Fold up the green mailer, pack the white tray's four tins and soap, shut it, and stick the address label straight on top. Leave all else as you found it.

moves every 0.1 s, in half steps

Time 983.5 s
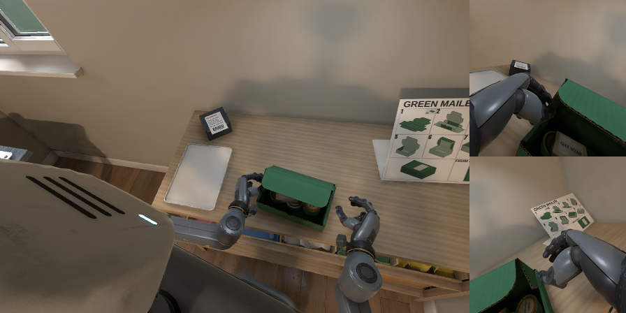C556 R558683324472551581591487539029t517524623i526569625m506569624r487540566e541650188 L498693353573550546546514412002t519462623i525440626m506447623r486457556e390651311

hold
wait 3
R500502500
Li499512496m500501499
hold
hold
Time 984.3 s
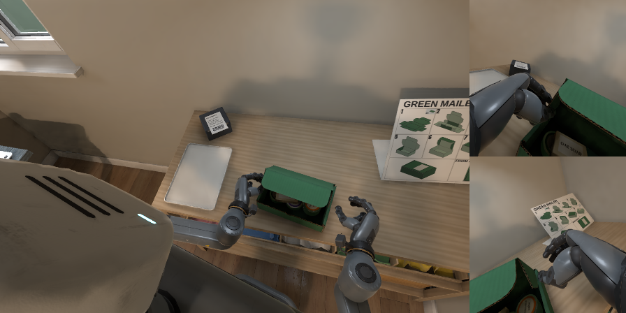C556 R558683324473551582591487539029t517524623i526569625m506569624r487540566e540650188 L498693353573550546546514412002t519462623i525440626m506447623r486457556e390651311

R480472484492494489500t500494500i501506500m500506500
R457446471481488478500t500489500i501512500m500511500
R445442475477486474500t500484500i502516500m500516500
R443446492477486474500t500483500i502517500m500517500e578460514
R442452515476486477500t500483500i502516500m500516500e572486545
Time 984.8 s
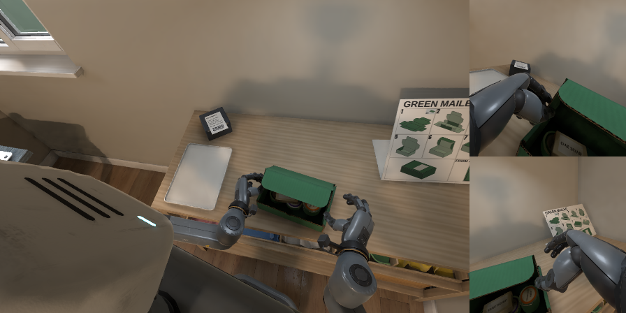C556 R547672318476567570584478550061t517508624i527586625m506586624r487540566e557640186 L498693353573550546546514412001t519462623i525440626m506447623r486457556e390651311

R444462535476484477500e558512573
R451472547476484477500e544530594
R454478554474484478500m500502500e533538607
R455484556474484478500e521536614 Lt500490496
R455486556476484477500e512530619
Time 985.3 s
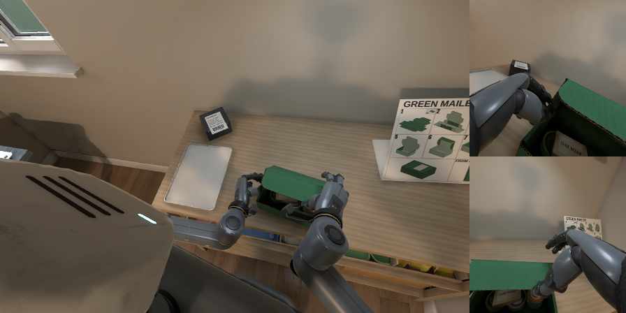C556 R534666329485586549570474567083t517497624i528596625m506597624r487540566e567647212 L498693353573550546546514412001t519461623i525441626m506447623r486457556e390651311

R459488554474484478500
R461490553474484478500
R461490553475482479500 Lm500500501
R461490551475482479500
R460490549475482479500
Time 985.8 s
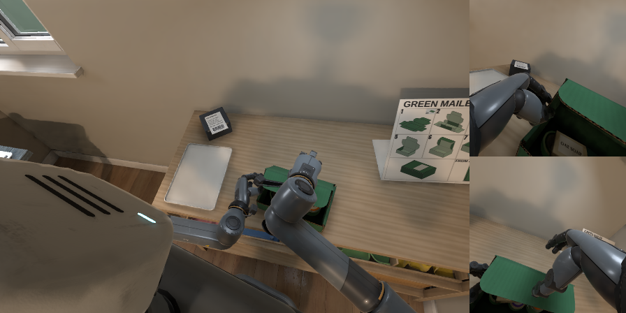C556 R523664343499597526552478583083t517497624i528596625m506597624r487540566e566651243 L498693353573550546546514412002t519462623i525441626m506447623r486457556e390651311

R463496545478484480500e484484595
R479514528486490487500
R496530509
R504540503 Lm500502498
R504542503
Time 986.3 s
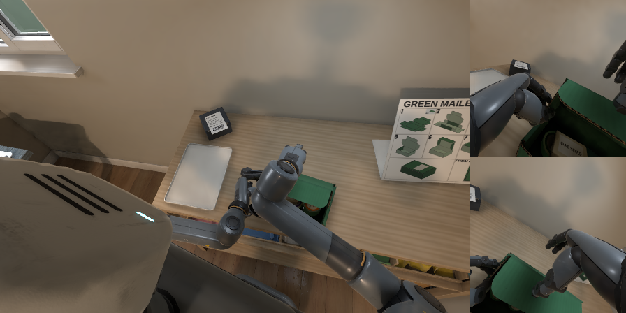C556 R519669349508599515543483589083t517497624i528596625m506597624r487540566e563650255 L498693353573550546546514412002t518462623i525441626m506447623r486457556e390651311

R502528504
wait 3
Lt500495498i500506498m500501500
Lt500501500i500501500m500501500
Li500499500m500499500
Lt500501500i500498500m500498500
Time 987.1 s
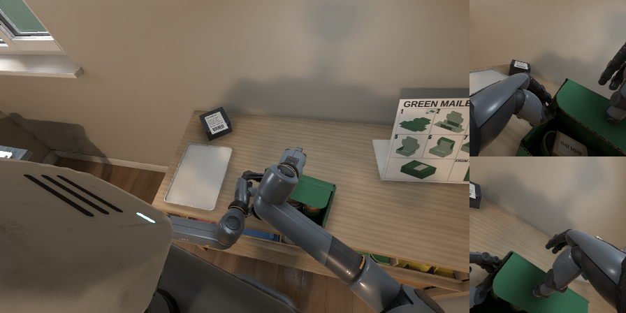C556 R519673349507599516543483588083t517497624i528596625m506597624r487540566e563650253 L498693353574550545545513412005t519464623i525439626m506447623r486457556e390651311

Lt500502500i500498500m500497500
Lt500502500i500498500m500496500
Lt499510500i501490499m500490501r500502504
Lt499513500i501487497m500486501r500503506
Lt499509500i501492498m500488501r500503507
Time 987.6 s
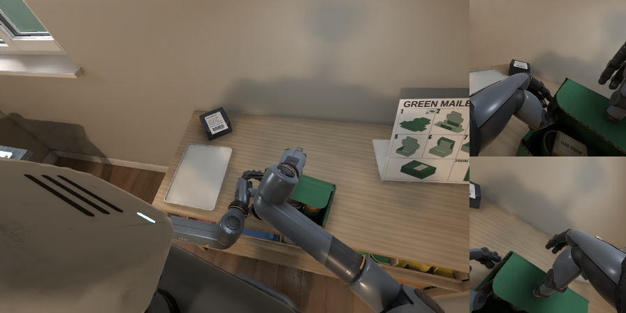C556 R519673349507599516543483588083t517497624i528596625m506597624r487540566e563650253 L498693353574550545545513412027t518475623i526428624m506434623r487459561e390651311

Li500498499m500493501r500501506
Li500502501r500500504
hold
Rt500501500 Lr500500501
Lt499500500r500500501
L489488488e485502481
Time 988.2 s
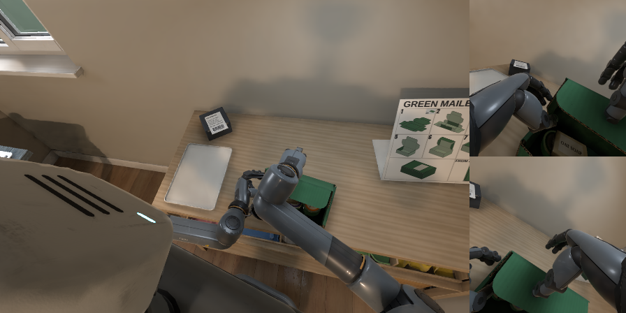C556 R519673349507599516543483588083t517497623i528596625m506597624r487540566e563650253 L498693353574550545545513412031t517477623i526429625m506430624r487460566e390651311

L468468470e457502446
L447458474e439488442
L435458501e434472458
L448470517e449472473
L477488512e477486487
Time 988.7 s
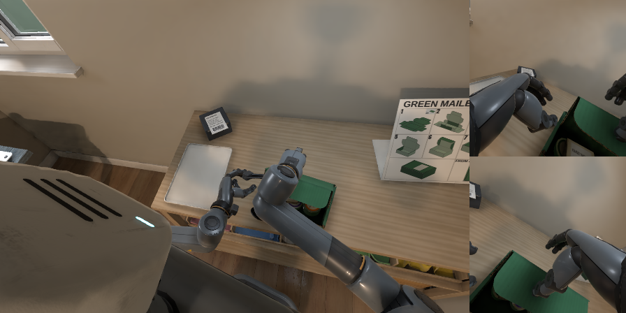C556 R519673349507598516543483588083t517498623i528596625m506597624r487540566e563650254 L485684350574551545545513412031t517477623i526429625m506430624r487460567e376647300

L496498505
hold
hold
Rt500500501
L500502504501502502500t500503500i500498499m500497500
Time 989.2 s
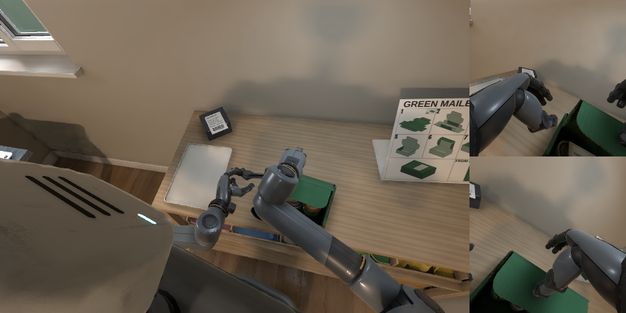C556 R519673349507599516543483588083t517497624i528596625m506597624r487540566e563650254 L485684350574550545545513412031t517477623i526429625m506430624r487460567e375646299

L507510526501512511500
L512518548501522518500i500498500
L511520558500526521500
Rt500499499 L509516554500528521500
L510508544500530521500e495460553
